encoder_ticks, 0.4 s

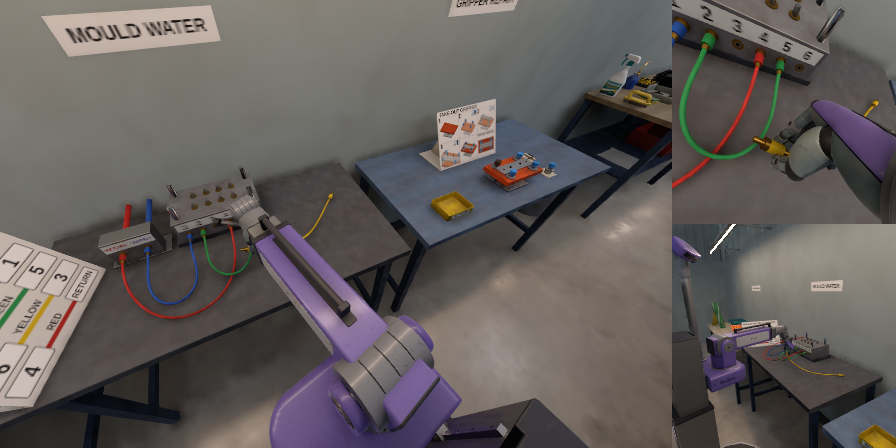R joints -3 89 26 -6 -71 42, 611 40 99, -20 29 -94, 78 -53 -33, 12, tips 13 32 123, 24 59 122, 7 58 124, -8 29 64, -17 31 56. Torso joints 710. Base. Camera 19 124 808, 53 -40 -75, -60 -80 0
2011,3062,26,1976,1236,2524,12,13,32,123,24,59,122,7,58,124,-8,29,64,-17,31,56,710,0,0,2048

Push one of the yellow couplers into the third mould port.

1896,3059,40,1866,1172,2902,0,16,47,118,22,52,120,6,50,120,-8,28,63,-17,31,58,710,0,0,2048
